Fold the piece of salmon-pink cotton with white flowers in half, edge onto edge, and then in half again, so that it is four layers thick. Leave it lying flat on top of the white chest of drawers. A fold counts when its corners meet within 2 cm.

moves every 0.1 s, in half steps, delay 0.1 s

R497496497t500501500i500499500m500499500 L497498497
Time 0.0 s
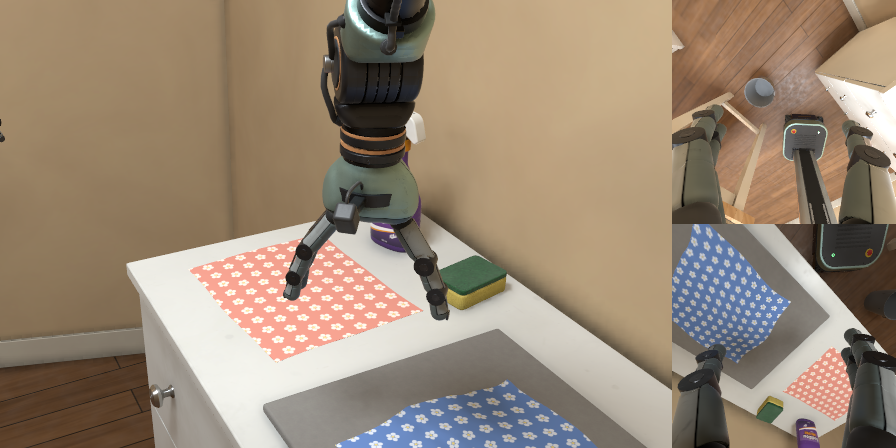C527 R511603425500600500404500528126t500425646i512574647m488574647e511484372 L362603536500600500596500472126t500575645i512426647m488426647e339550460

R502488510t500509500i500491500m500491500
R507476530t500512500i500488500m500488500
R506476531t500511500i500489500m500489500
R500486517t500508499i500490499m500490499
Rt500507500i500489500m500489500
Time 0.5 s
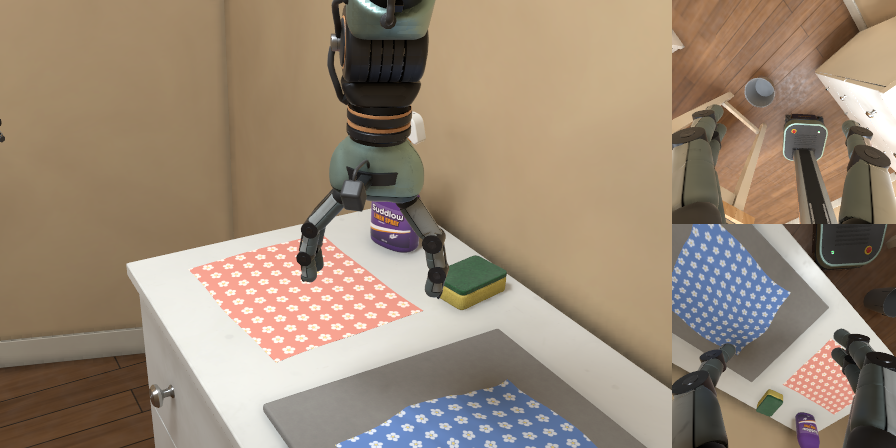C527 R512600430500600500404500528107t500437646i512561647m488561647e508480379 L362604536500600500596500472126t500575645i512426647m488426647e339550460

Rt500506500i500489500m500489500
R497496494t500506500i500488500m500488500
Rt500507500i500489500m500489500
Rt500507500i500489500m500489500
R496494496t500508500i500488500m500488500
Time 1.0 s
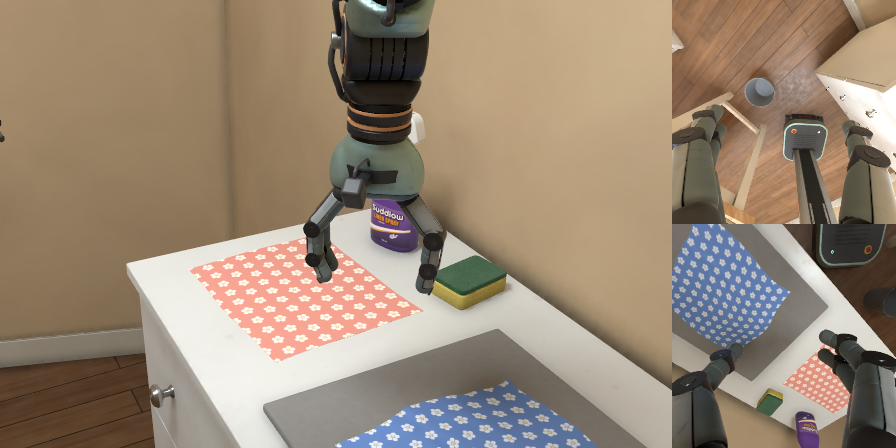C527 R512600430500600500404500528081t500447646i512545647m488545647e508480379 L362603536500600500596500472126t500575645i512426647m488426647e339551460

R494494494t500509500i500488500m500488500
Rt500509500i500490500m500490500
Rt500509500i500495500m500495500
Rt500509500i500496500m500496500
Rt500511500i500498500m500498500
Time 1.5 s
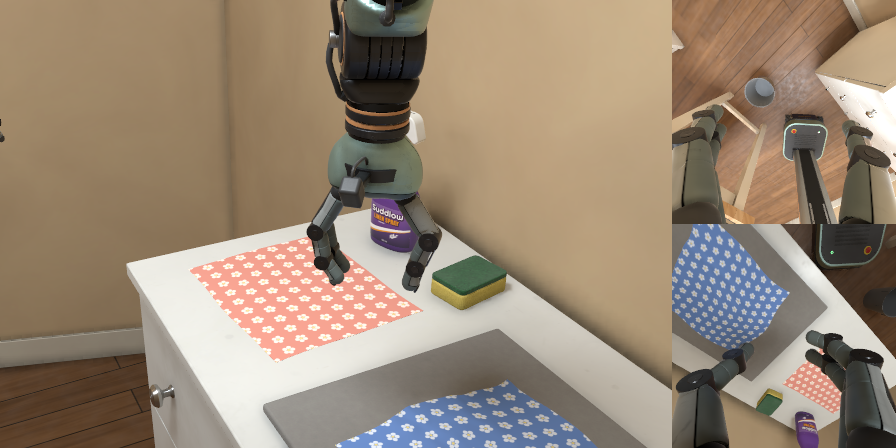C527 R512599430500600500404500528057t500458646i512532647m488532647e508480378 L362603536500600500596500472126t500575645i512426647m488426647e339550460

R497496497t500504499i500494499m500494499
Rt500502500i500499500m500499500
Rt500505499i500497499m500497499
R496498499503500500500t500503500i500502500m500502500
R496498501504500501500
R497500503506498503500
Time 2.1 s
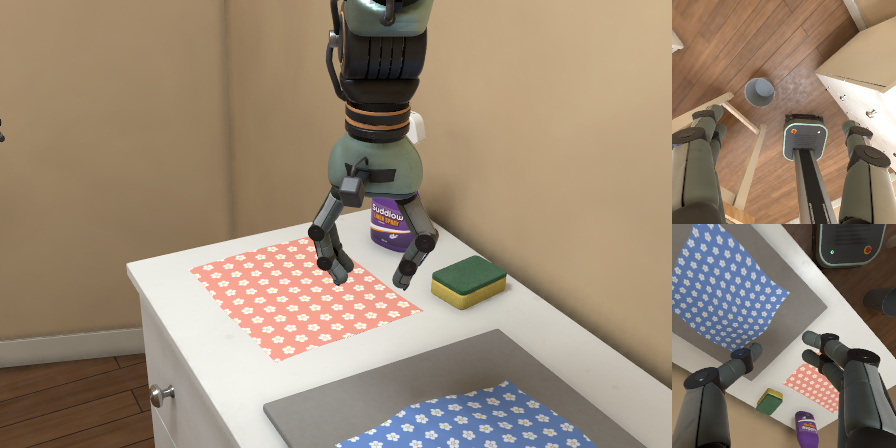C527 R512599430500600501404500528042t500469645i512528646m488528646e509480377 L362603536500600500596500472126t500575645i512426647m488426647e339550460

R497500506510498504500
R494500509513498504500
R493500510514498505500
R494500511516498507500
R496500516520498505500
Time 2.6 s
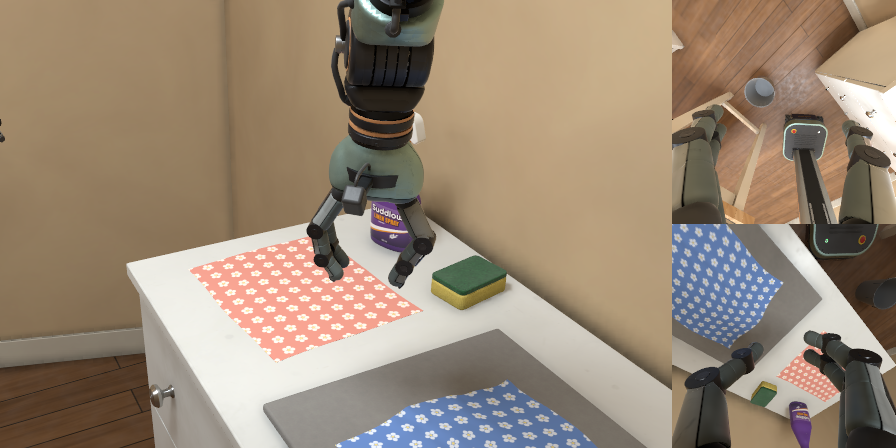C527 R511600432497600508404494526044t500469645i512530646m488530646e510483373 L362604536500600500596500472126t500575645i512426647m488426647e339550460

R496498518521498504500
R495498520524498507500
R496496521526498505500
R497494525528498505500
R497492525531500505500
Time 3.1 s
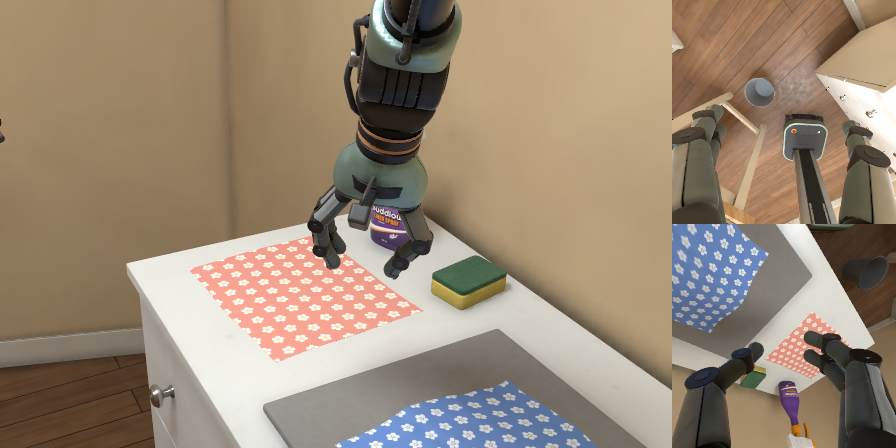C527 R511600439490595529404483521044t500469645i512530646m488530646e513489365 L362604536500600500596500472126t500575645i512426647m488426647e339550460

R499490527534500502500
R500488528535500501500
R503484528537502500500
R507482527538504498500
R509480525540506497500
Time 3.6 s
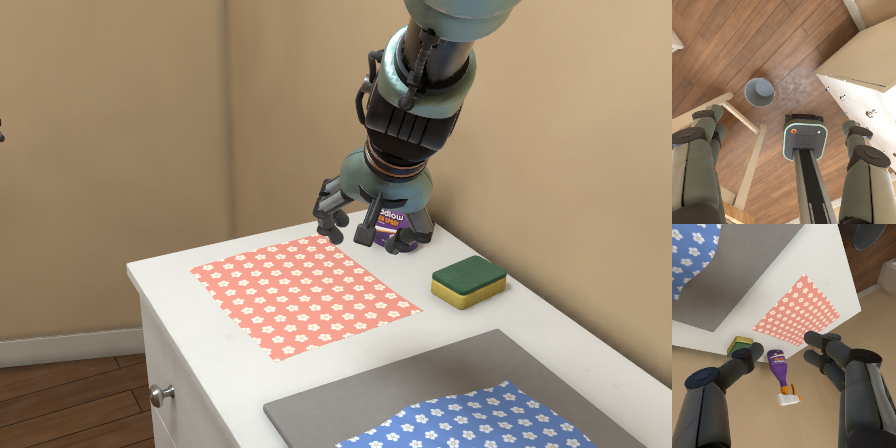C527 R512598448488581557404475515044t500469645i512530646m488530646e514500353 L362603536500600500596500472126t500575645i512426647m488426647e339550460

R512476525541508495500
R514474522541510492500
R519472518541514490500
R523472514539516488500
R524472510539520488500
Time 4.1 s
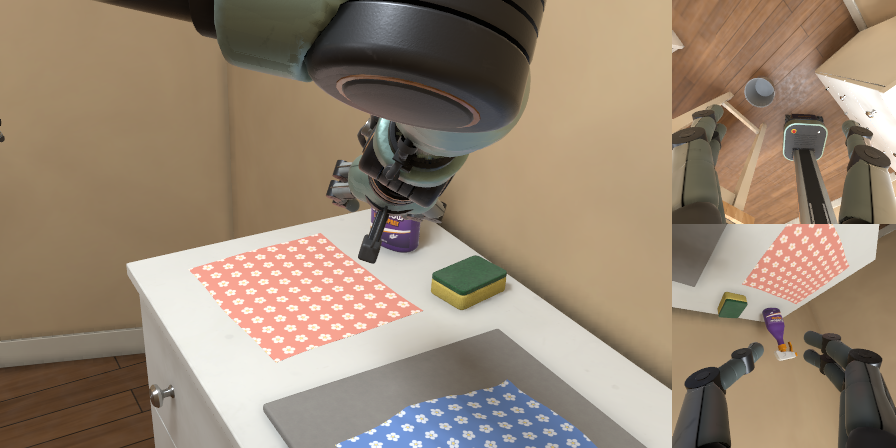C527 R516592457497555584404475513044t500469645i512530646m488530646e511516341 L362603536500600500596500472126t500575645i512426647m488426647e339550460

R527472507539524485500
R528474500535528484500
R530476493532530484500
R531480485531534483500
R529486481528538483500
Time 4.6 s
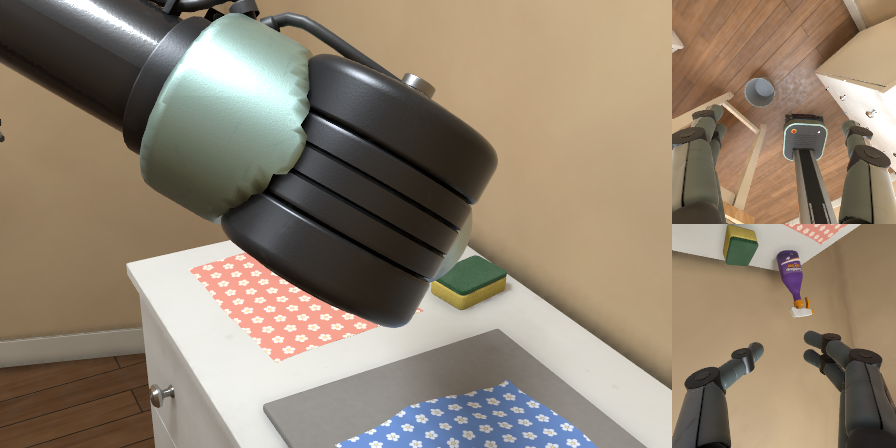C527 R525585459523523595406481527044t500469645i512530646m488530646e503535332 L362603536500600500596500472126t500575645i512426647m488426647e339550460

R527492476524540487500
R524498470520542488500
R519504466515544490500
R512512462513546493500
R518518456516552504500
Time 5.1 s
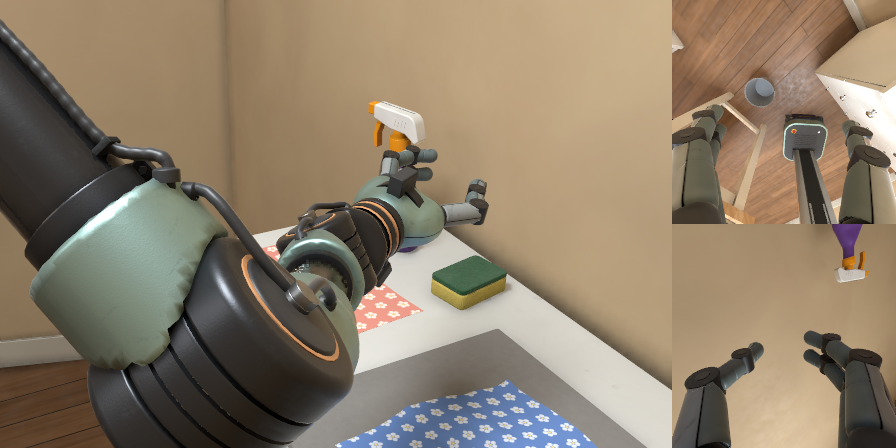C527 R533583452558500581420484558044t500469645i512530646m488530646e486557330 L362603536500600500596500472126t500575645i512426647m488426647e339550460

R536528446531562522500
R546542439553570540500
R535546447571572547500
R512532481581562546500
R490512519584550537500
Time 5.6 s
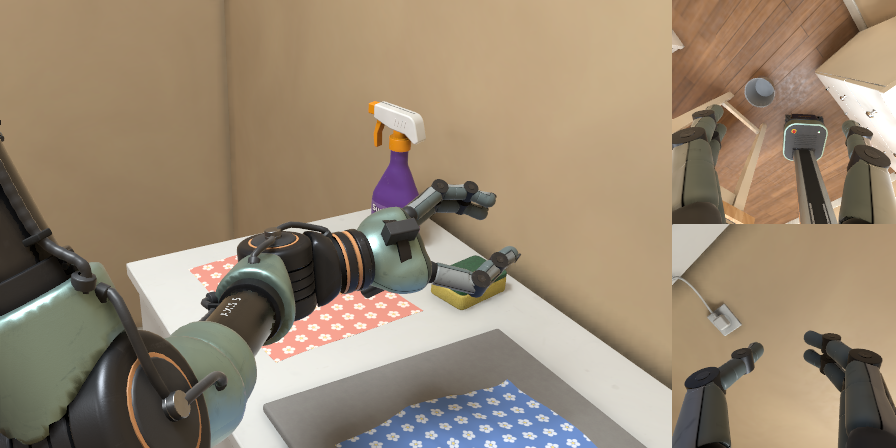C527 R543593437594500535471443577044t500469645i512530646m488530646e468576341 L362603536500600500596500472126t500575645i512426647m488426647e339550460

R476500541581542532500
R465496550578538529500
R455492560577538527500
R447488566575538526500
R440482570570534523500
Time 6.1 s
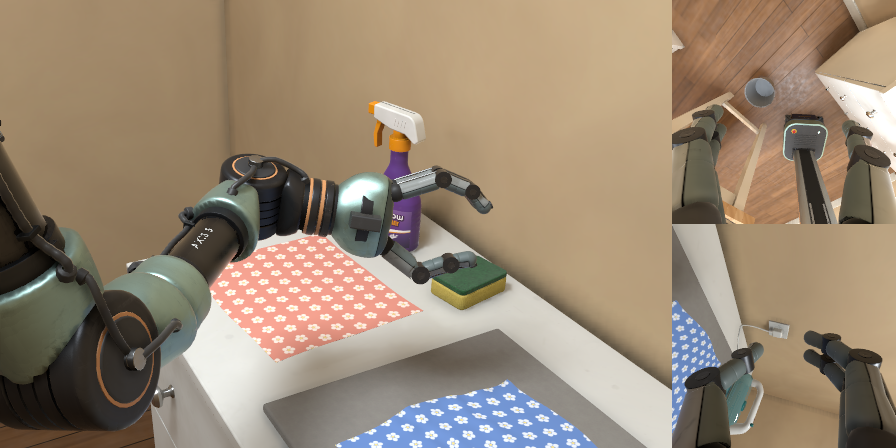C527 R537595447598518500518403517044t500469645i512530646m488530646e455583370 L362604536500600500596500472126t500575645i512426647m488426647e339550460

R433482574563532525500
R432494581551526530500
R437518584532516539500
R442538586515504548500
R437542584506496551500
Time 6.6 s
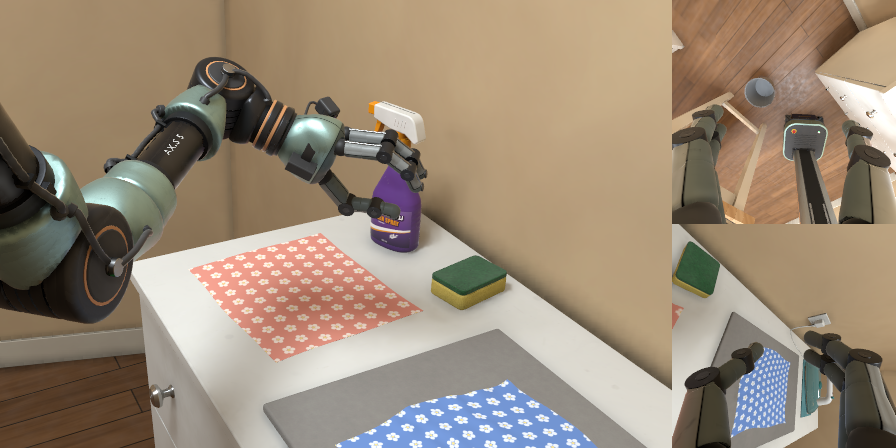C527 R520595468588547491540417462044t500469645i512530646m488530646e446577397 L361604536500600500596500472126t500575645i512426647m488426647e339551460

R430536580505492549500
R425524574503492548500
R422514569502492547500
R422504563501492542500
R420498556500490540500
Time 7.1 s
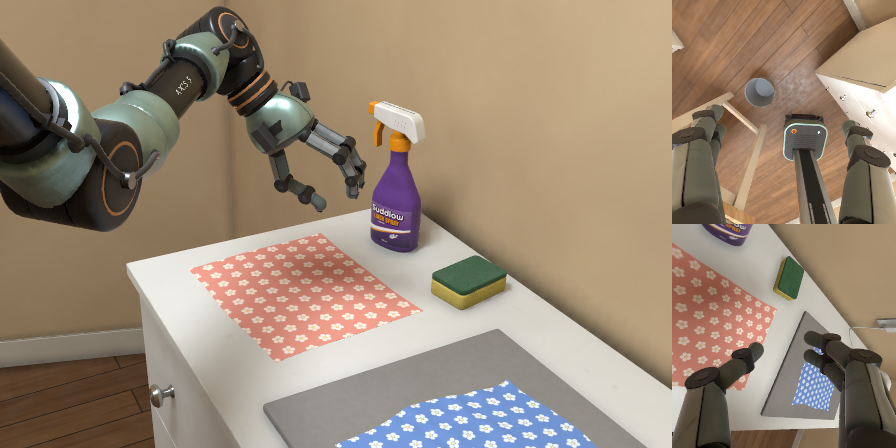C527 R500604490560580497574444462044t500469645i512530646m488530646e445565415 L361604536500600500596500472126t500575645i512426647m488426647e339551460

R421492549502490538500
R424486543502492535500
R433480535500492531500
R434478531498492528500
R437478525497492525500
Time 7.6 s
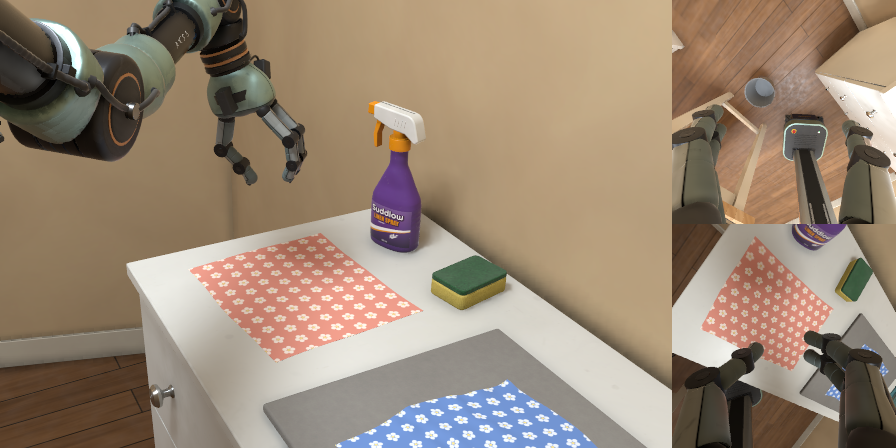C527 R479603504530595500591471469044t500469645i512530646m488530646e444554425 L361604536500600500596500472126t500575645i512426647m488426647e339551460

R442478519499494524500
R449478515499494521500
R456478513500494517500
R463480509500494514500
R469482506499496513500
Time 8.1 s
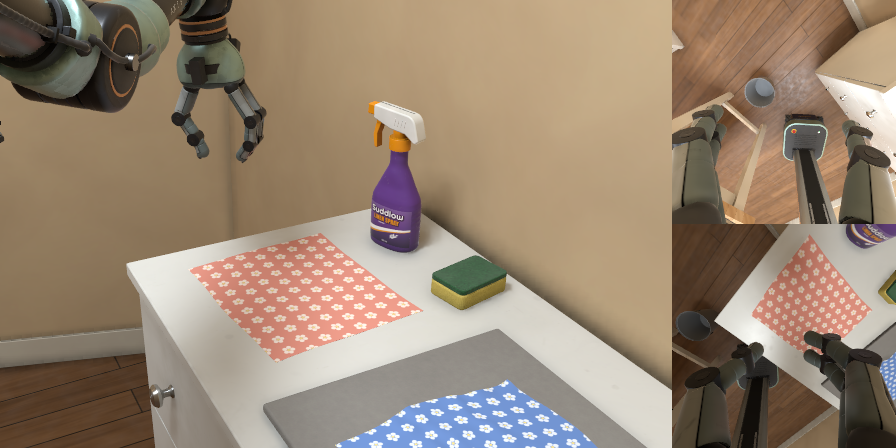C527 R464598510511599500596490475044t500469645i512530646m488530646e443545431 L361604536500600500596500472126t500575645i512426647m488426647e339551460

R475484503499498510500
R483488500502498507500
R490492499501498504500
R496496496
hold
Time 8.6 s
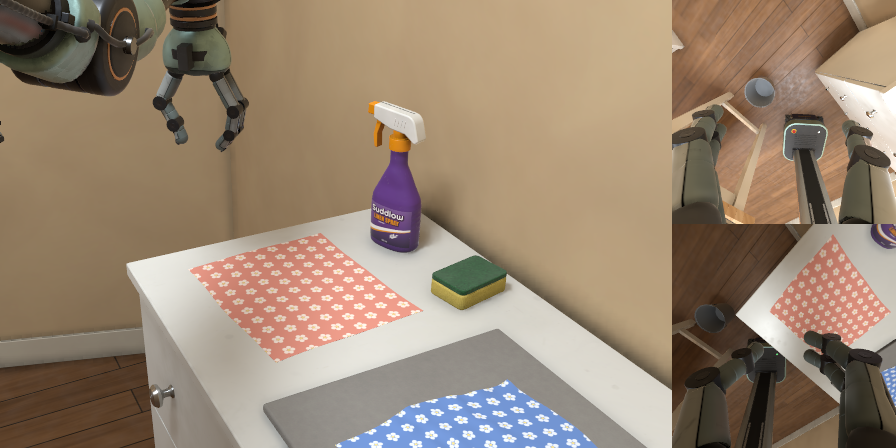C527 R458595512503600500598497478044t500469645i512530646m488530646e443542433 L361604536500600500596500472126t500575645i512426647m488426647e339551460

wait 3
R501498496
R503498494
hold
hold
R500498497
hold
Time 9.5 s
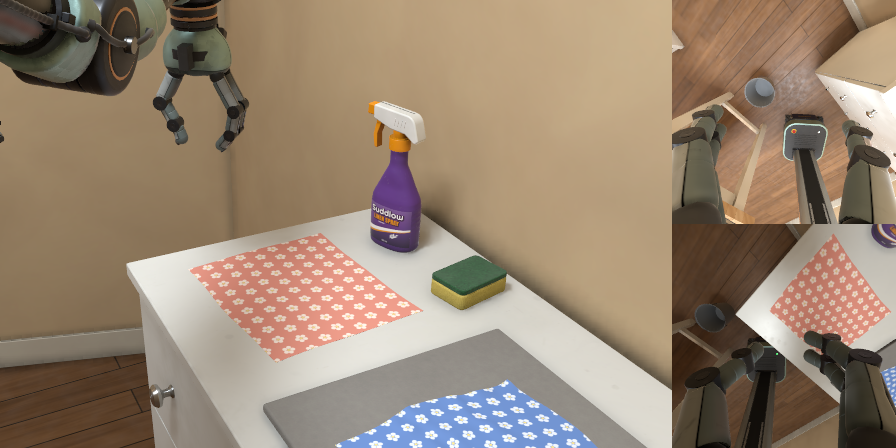C527 R458595512502600500598497478044t500469645i512530646m488530646e443542433 L361604536500600500596500472126t500575645i512426647m488426647e339551460

R499498496 L500500497
R500506494e504500504 L500506497e501502504
R500520494e504512504 L500518497e501516504
R500534497e503524506 L499532496e501530504
R500544497e503532506 L500546497e501536504
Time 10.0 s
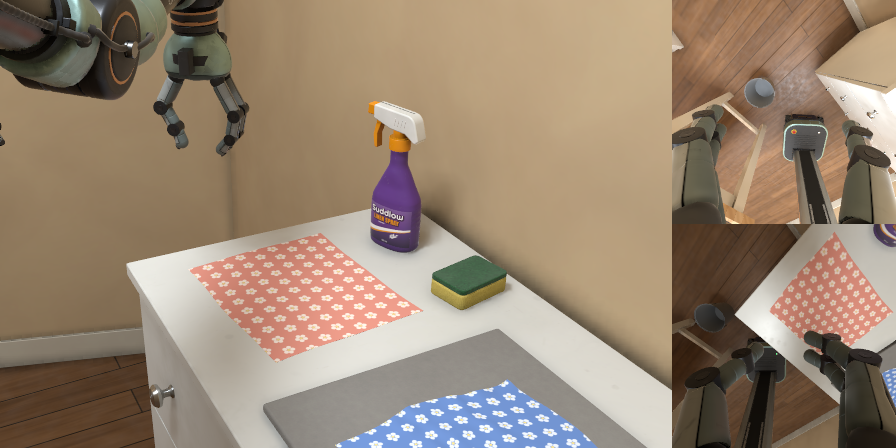C527 R458597512502600499598497478044t500469645i512530646m488530646e443544433 L361606536500600500596500472126t500575645i512426647m488426647e339553460

R500550497e503534503 L500550497e501536504
R499546496e503534503 L500544497e501536504
R500540494e503534503 L499540496e501536504
R500536494e501532504 L499538496e501536504
R499536496e503530506 L500536497e501534504
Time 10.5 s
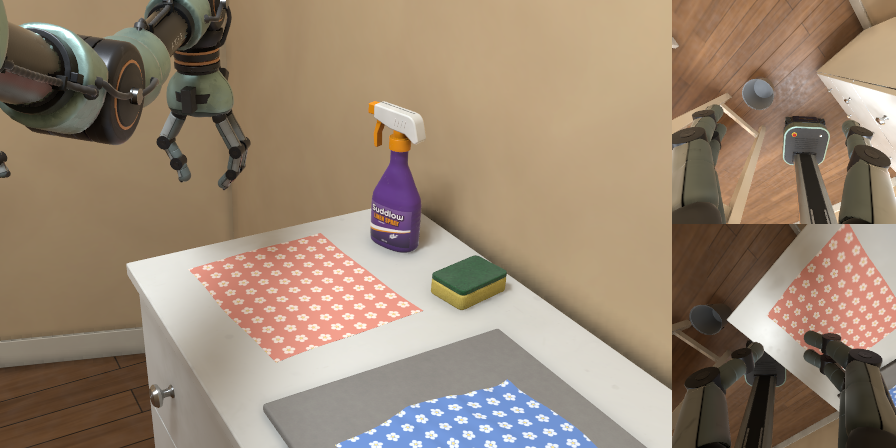C527 R458610512502600500598497478044t500469645i512530646m488530646e443556433 L361619536500600500596500472126t500575645i512426647m488426647e339564460

R499540496e503532506 L500540497e501536504
R499538496e501534504 L500538497e501536504
R499536496e503532503 L500536497e501534504
R500538494e503532503 L500536497e501534504
R500536494e504530504 L499536496e501534504
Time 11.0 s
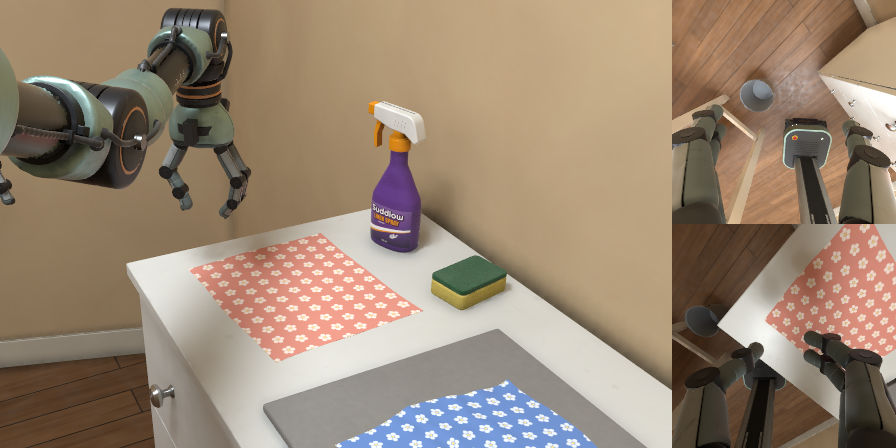C527 R458621512502600500598497478044t500469645i512530646m488530646e443567433 L361630536500600500596500472126t500575645i512426647m488426647e339575460

R501532496e504530504 L499532496e501534504
R500522497e503528506 L499522496e501532504
R500508497e503512506 L500508497e501516504
hold
hold
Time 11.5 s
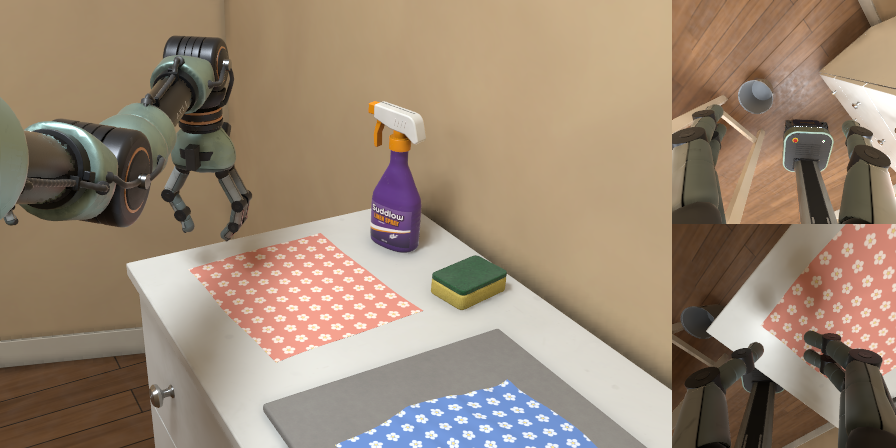C527 R458629512502600499598497478044t500469645i512530646m488530646e443576433 L361637536500600500596500472126t500575645i512426647m488426647e339585460

hold
hold
R499500496 L500500497
R499508496e503502503 L500508497e501502504
R499524496e503516506 L500522497e501518504
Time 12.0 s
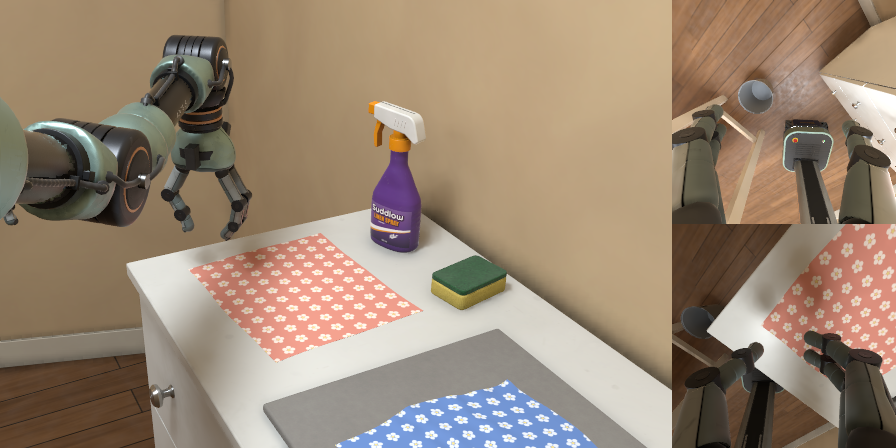C527 R458629512503600500598497478044t500469645i512530646m488530646e443576433 L361637536500600500596500472126t500575645i512426647m488426647e339584460

R500536497e503528506 L500534497e501532504
R500534497e503532506 L499536499e501534504
R500524497e503522503 L500526497e501524504
Re503506503 Le501510504
hold
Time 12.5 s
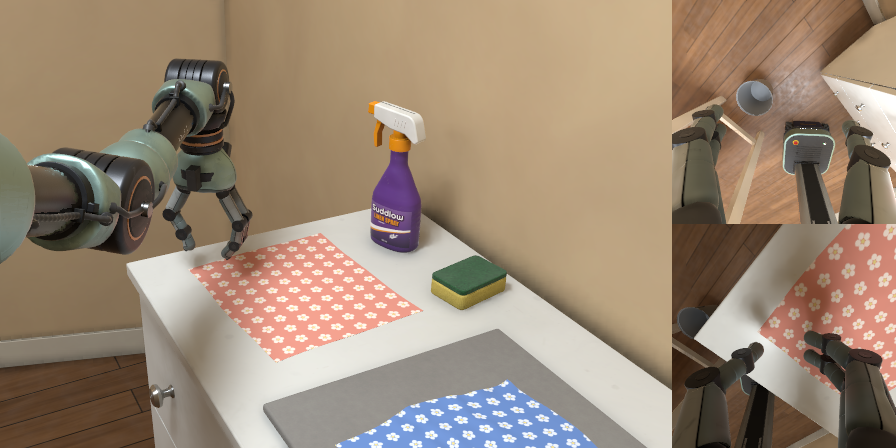C527 R458637512502600499598497478044t500469645i512530646m488530646e443584433 L361646536500600500596500472126t500575645i512426647m488426647e339592460

L499498496
R500500494
hold
R501504499
R504518501499496501500
